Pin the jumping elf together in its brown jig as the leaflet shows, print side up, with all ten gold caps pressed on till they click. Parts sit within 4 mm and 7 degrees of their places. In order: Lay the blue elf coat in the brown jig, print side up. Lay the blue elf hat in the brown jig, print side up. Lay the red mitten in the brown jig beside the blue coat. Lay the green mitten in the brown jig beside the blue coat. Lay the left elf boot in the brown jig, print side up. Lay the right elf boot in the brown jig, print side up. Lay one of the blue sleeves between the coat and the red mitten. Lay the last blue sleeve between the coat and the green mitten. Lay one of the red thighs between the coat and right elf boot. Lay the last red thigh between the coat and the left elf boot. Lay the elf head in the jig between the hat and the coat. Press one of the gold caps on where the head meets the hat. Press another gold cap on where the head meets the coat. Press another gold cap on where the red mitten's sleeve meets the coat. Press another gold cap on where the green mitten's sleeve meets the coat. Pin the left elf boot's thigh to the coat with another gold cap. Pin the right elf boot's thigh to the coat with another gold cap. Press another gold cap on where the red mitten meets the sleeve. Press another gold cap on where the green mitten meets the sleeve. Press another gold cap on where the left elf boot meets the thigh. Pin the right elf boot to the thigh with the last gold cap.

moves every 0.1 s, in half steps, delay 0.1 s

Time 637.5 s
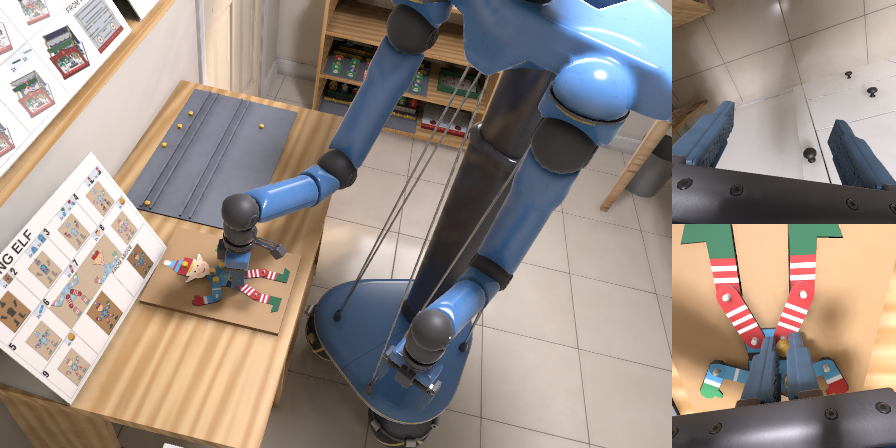C547 R483769445499600500497500400013e535728503 L576773385498600498578500437094e625741445

hold
R501502502
R500506500
R500510500
R500514500
R500516500
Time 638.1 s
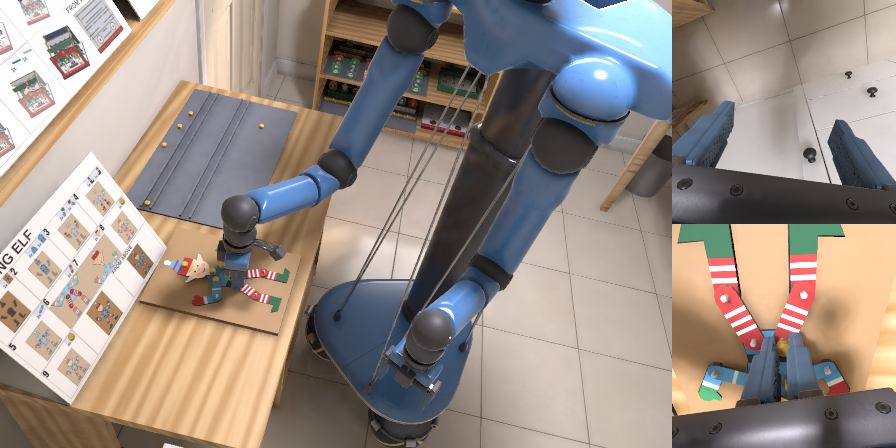C547 R483771445500600500497500400013e535728503 L576773385498600498578500437094e625741445

R500514500
R501518502
R501520502
R501512502501500497500
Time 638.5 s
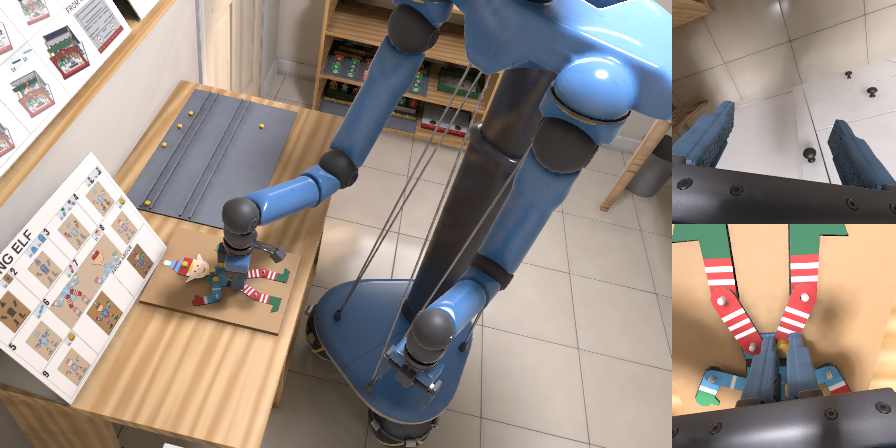C547 R483772445499600500496500400013e535728504 L576773386498600498577500437094e625741445

R501506502
hold
hold
hold
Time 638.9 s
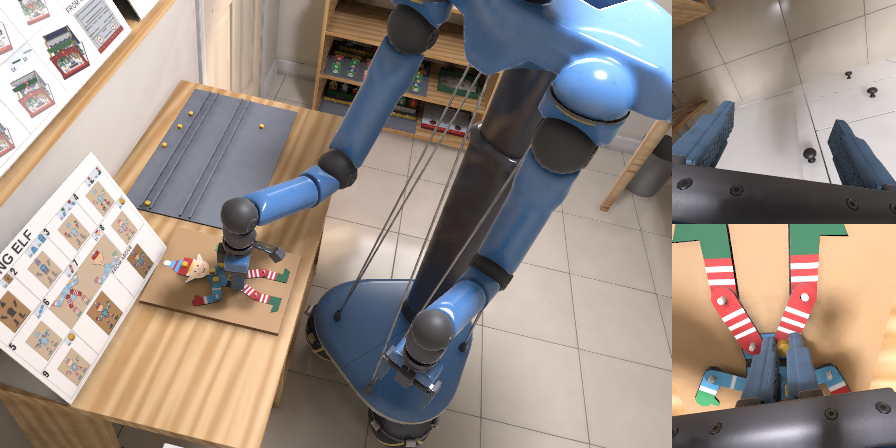C547 R483772445500600500497500400013e535728504 L576773385498600498578500437094e625741445

R501504502500500500515
R501504502500500500512
hold
hold
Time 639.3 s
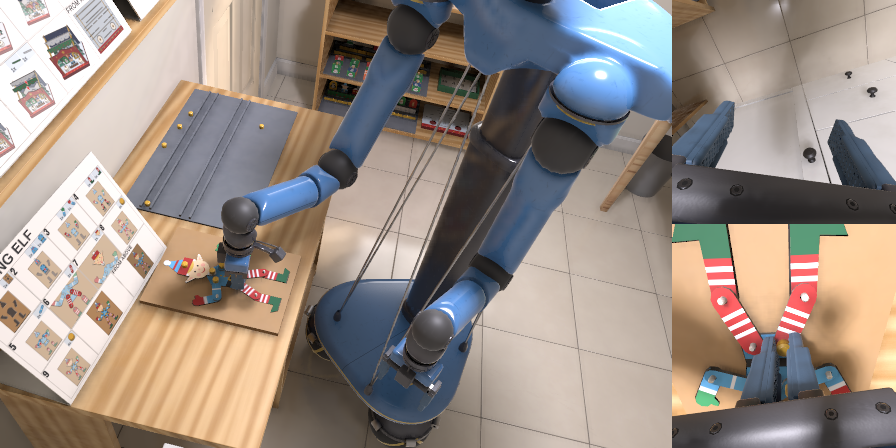C547 R483772445500600500497500400015e535729504 L576773385498600498578500437094e625741445

hold
R500500500
R500496500
R500492500
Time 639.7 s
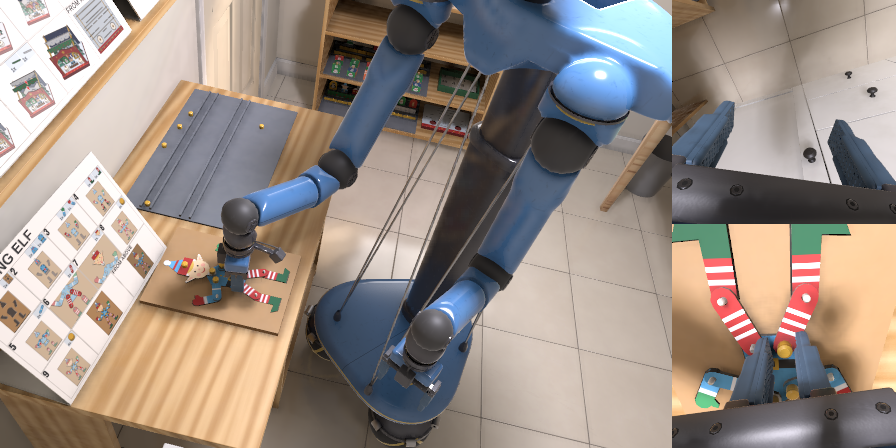C547 R483773445500600500496500400025e535729504 L576773385498600498577500437094e625741445

R500484500
R500476500
R499470498
R500468500
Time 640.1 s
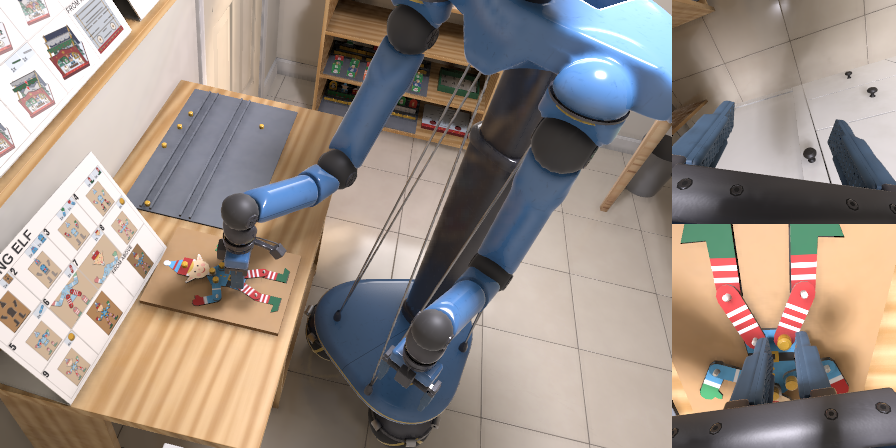C547 R483768445500600500496500400025e535728503 L576773385498600498578500437094e625741445

R501474502
R501488502
hold
hold
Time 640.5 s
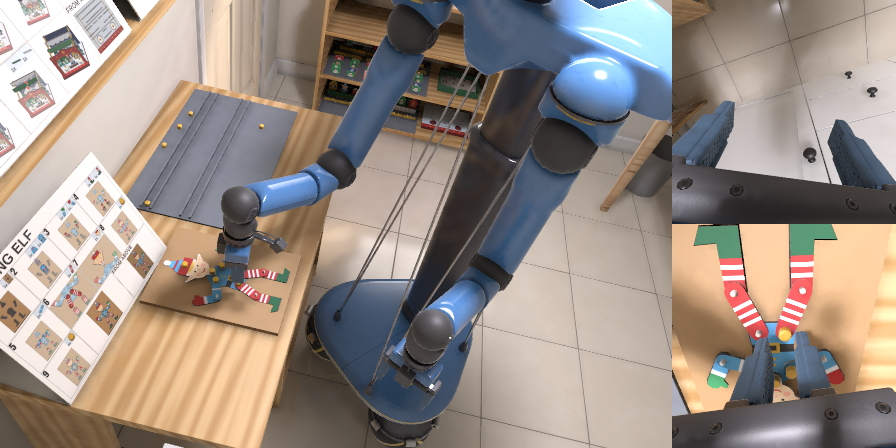C547 R483765445500600500496500400025e534728503 L576773385498600498578500437094e625741445

R502498514
R502498534497500503500
R499500559494500507500
R497500580492500508500
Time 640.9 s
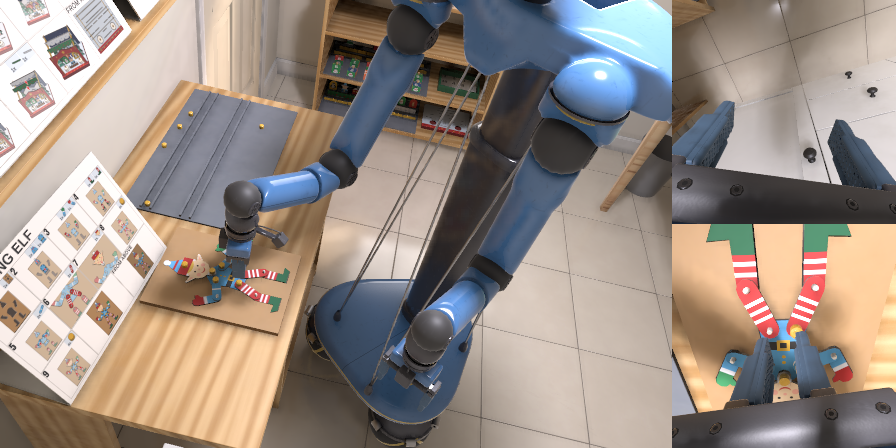C547 R483764452497600498497497400025e537731508 L576773385498600498578500437094e625741445

R497498599491500510500
R496498611494500511500
R496500617498500510500
R497502619500500509500
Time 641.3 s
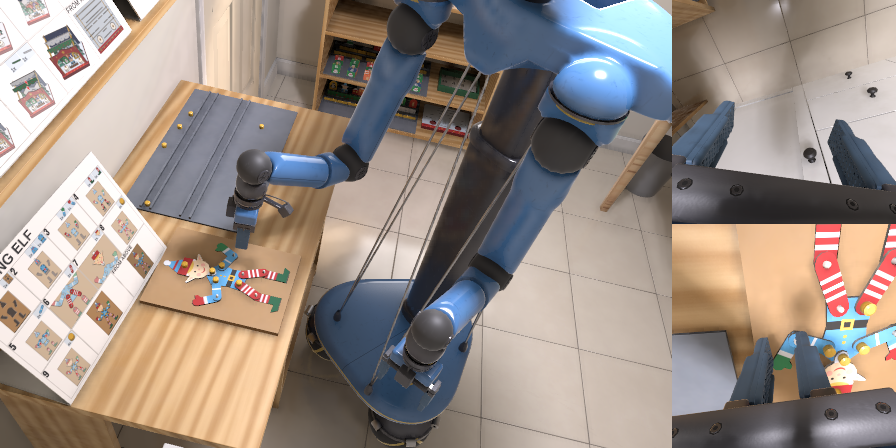C547 R482764476490599492497492400025e547738524 L576773386498600498577500437094e625741445

R500502620
R502500621504500505500
R501500624506500504500
R498502627506502504500
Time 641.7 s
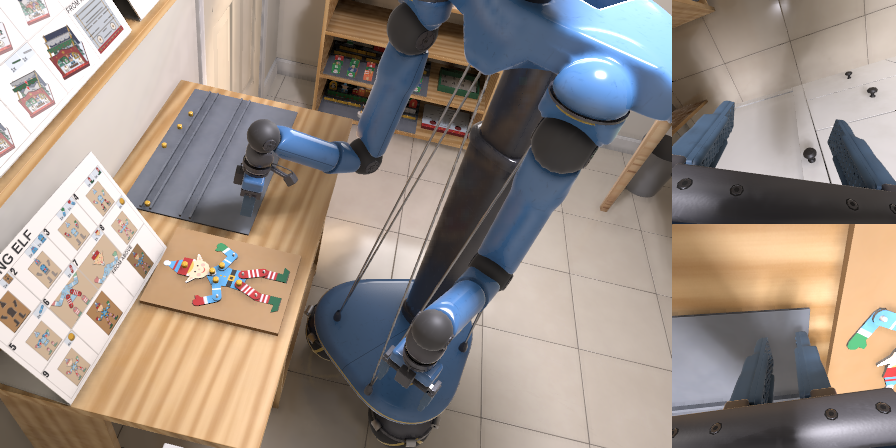C547 R482764503486599493498493400025e557741535 L576773385498600498578500437094e625741445

R498504625508502503500
R500504626510500502500
R502502626509500500500
R502502626509502500500
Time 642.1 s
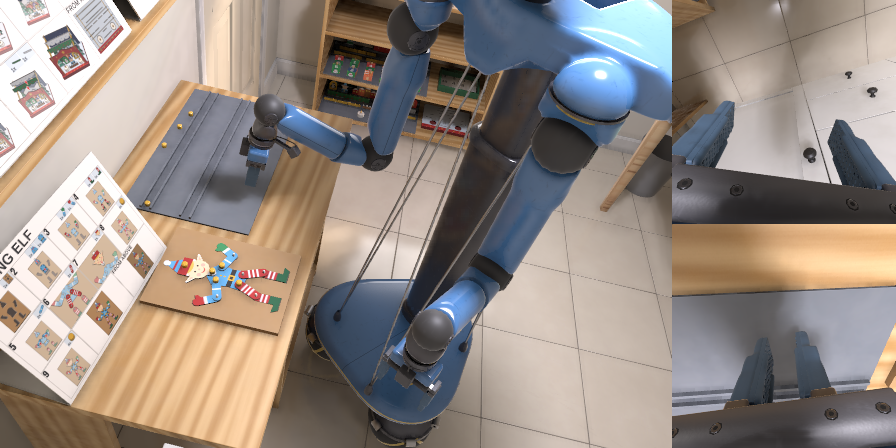C547 R482764531484599498497497400025e563741538 L576773385498600498578500437094e625741445

R501500624509502500500
R501496622508502499500
R499498624508500499500
R499502624510500498500
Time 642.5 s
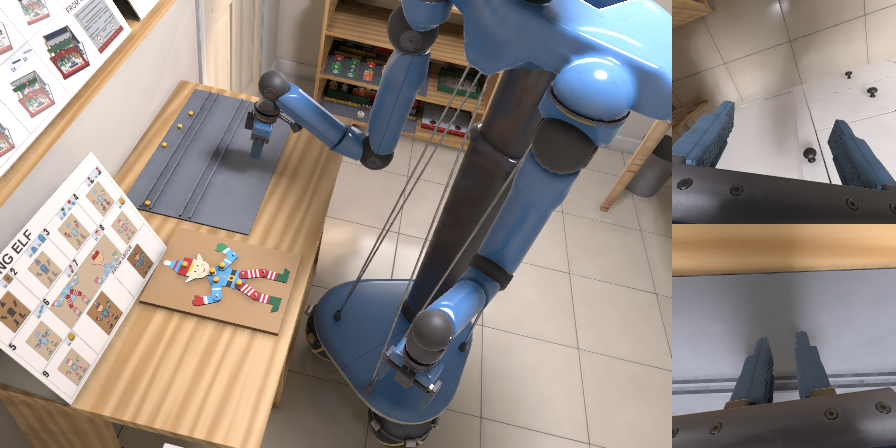C547 R482764558484599502497502400025e562741540 L576773385498600498578500437094e625741445

R500502626509502496500
R499502624507502495500
R499506609504500494500
R500510590501500493500
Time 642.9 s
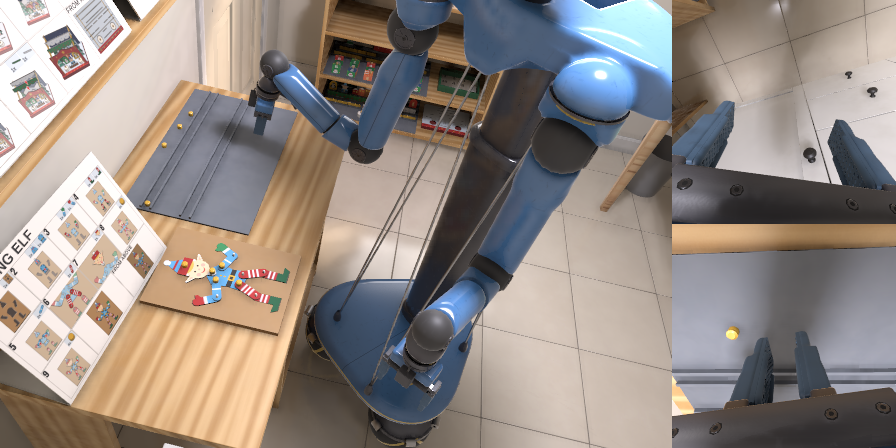C547 R482765584487599506496506400025e554740545 L576773385498600498578500437094e625741445

R502514565500500491500
R501516543499500492500
R502514525496500491500
R503512512495500489500
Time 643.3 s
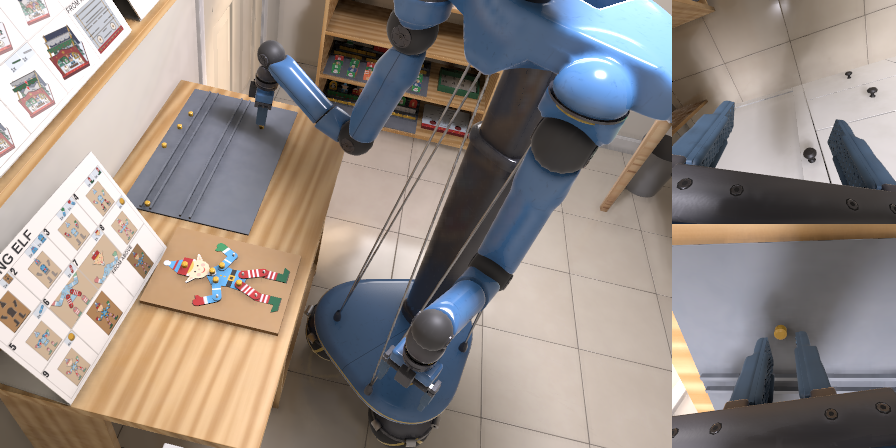C547 R483768594493600504497504400025e548739550 L576773385498600498577500437094e625741445

hold
hold
R500500500
hold
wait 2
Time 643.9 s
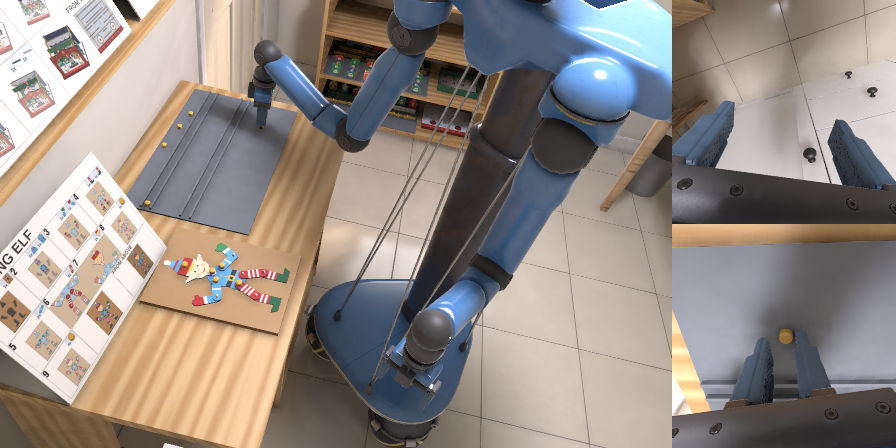C547 R483769595496600503497503400025e547738551 L576773385498600498578500437094e625741445

R499510498497502497500
R501520497495502493500
R502522499496500495500
R500520500
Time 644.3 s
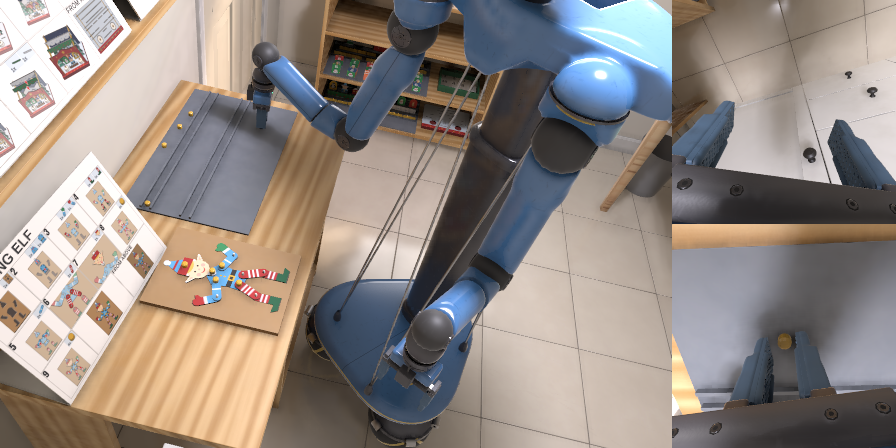C547 R483773594499600500496500400025e547738552 L576773385498600498578500437094e625741445

R500516500499500498500
R502508499
hold
hold
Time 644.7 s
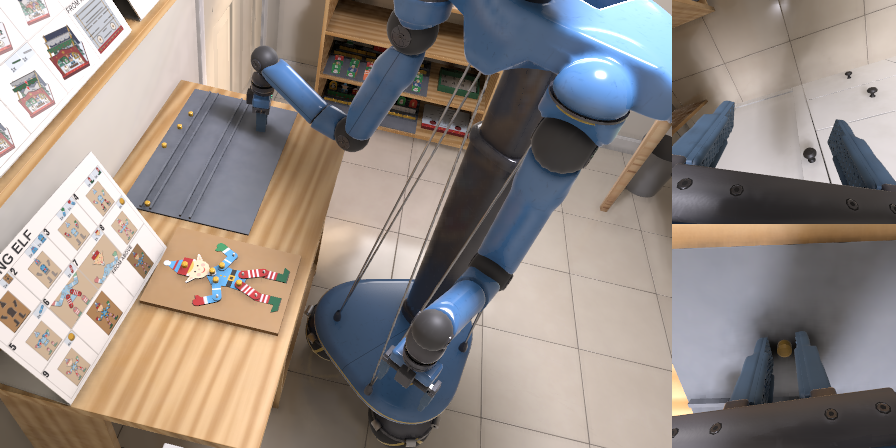C547 R483775594500600500496500400025e547738552 L576773385498600498578500437094e625741445

R500500500
hold
R500500500500500500475
hold
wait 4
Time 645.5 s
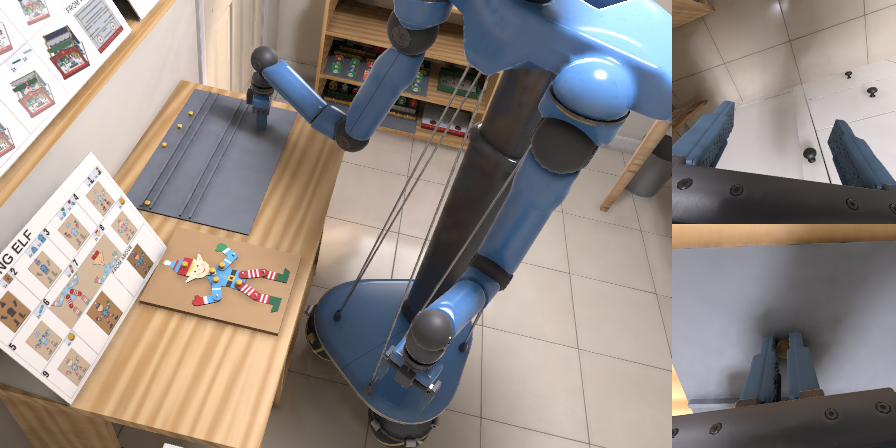C547 R483775594500600500496500400012e547738552 L576773385498600498578500437094e625741445

hold
R500496500
R500490500501500502500
R500482500502500504500
R501476502505500507500
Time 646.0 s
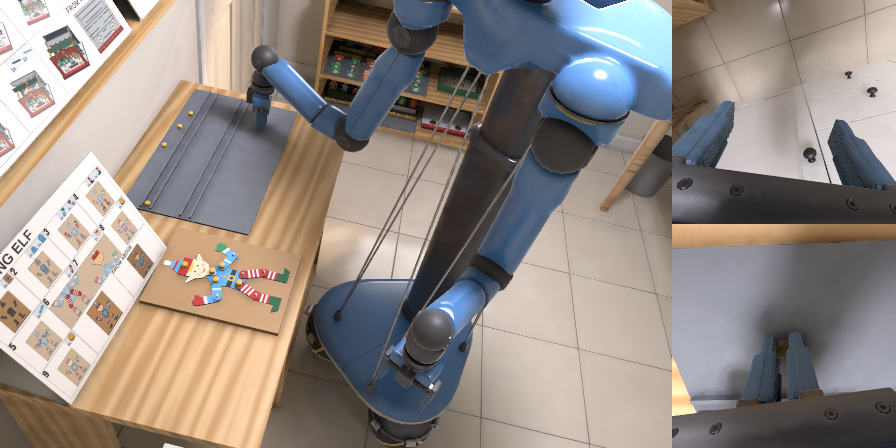C547 R483773594499600501496501400012e547738551 L576773385498600498578500437094e625741445

R499470503506500508500
R496468502507500510500
R498480501
hold
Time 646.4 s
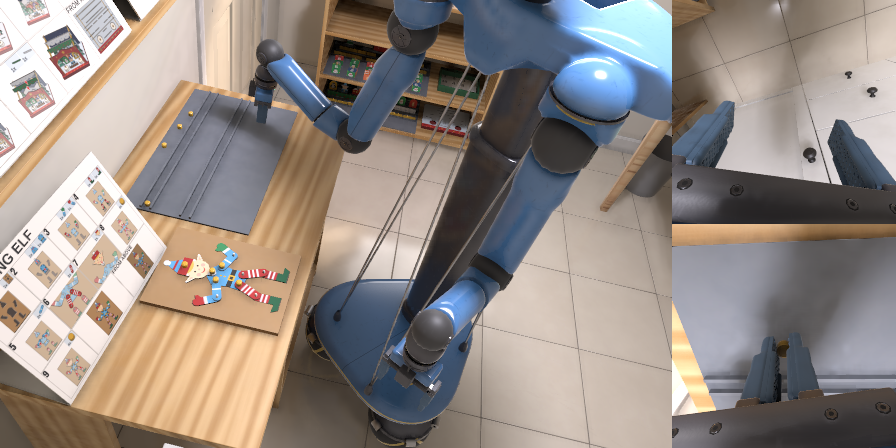C547 R483767595493600505496505400013e549739550 L576773385498600498578500437094e625741445

hold
R498500501
hold
R499494492502498504500
R499486478505496507500
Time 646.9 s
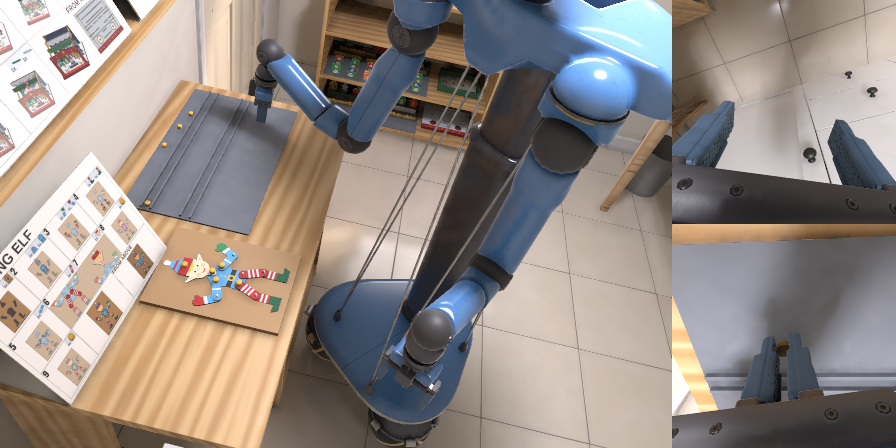C547 R482767594493600505496505400013e549739550 L576773386498600498577500437094e625741445

R498484460506492508500
R496486436505488507500
R498492414502486504500
R500496393501482502500
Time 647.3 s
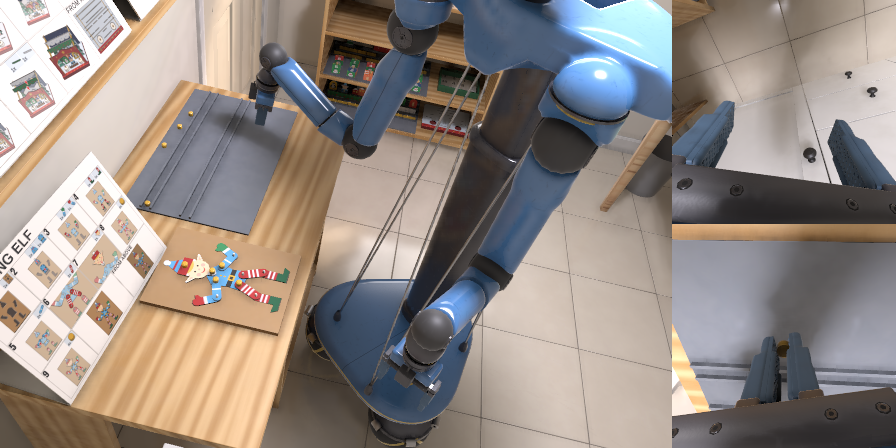C547 R482764583487599508503509400013e555740544 L576773385498600498578500437094e625741445

R502500384501480502500
R506500382499480503500
R504500383497480503500
R501500382496478502500
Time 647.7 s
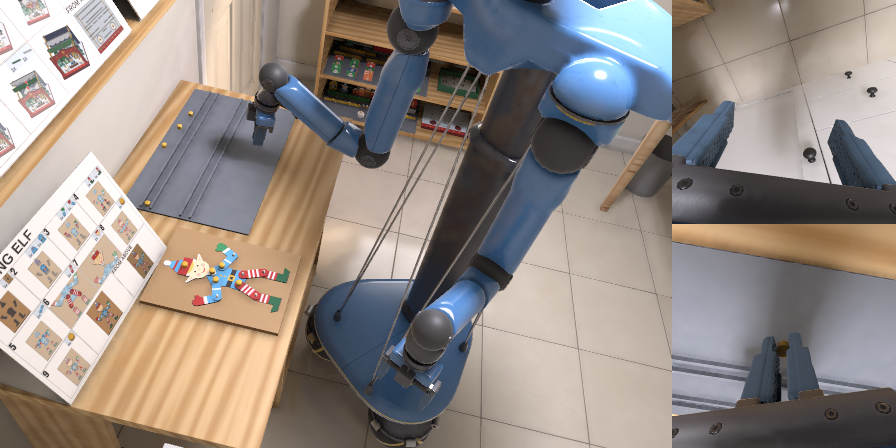C547 R483764558484598507517510402013e563741539 L576773385498600498578500437094e625741445

R500498384496478500500
R501498386496480500500
R498500385496480500500
R497500383495478498500
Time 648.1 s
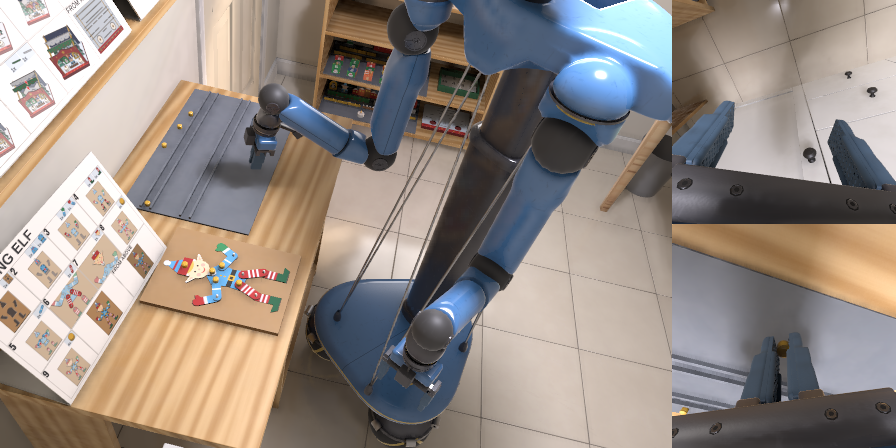C547 R483764532483598503533509406013e564741538 L576773386498600498577500437094e625741445

R497500383495478498500
R497500382493478499500
R497500382493480499500
R498498381495480498500
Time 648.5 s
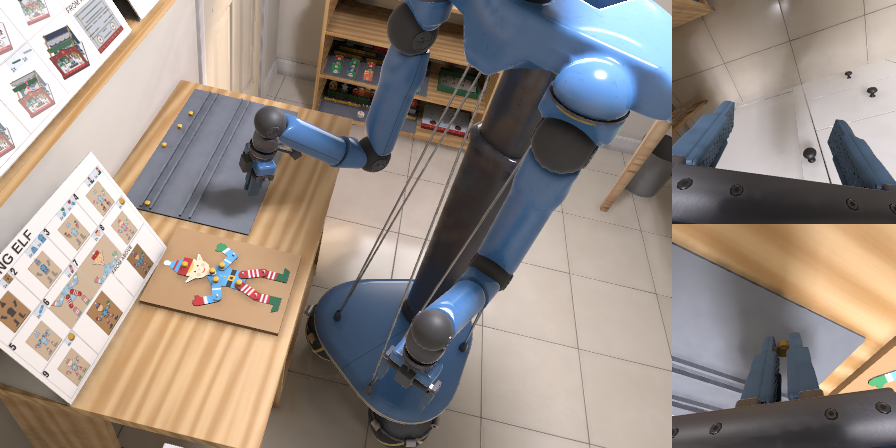C547 R483764506484599497548505412013e558741535 L576773385498600498577500437094e625741445

R498498381497478497500
R501500382498478494500
R501502382499478494500
R501504382501478493500
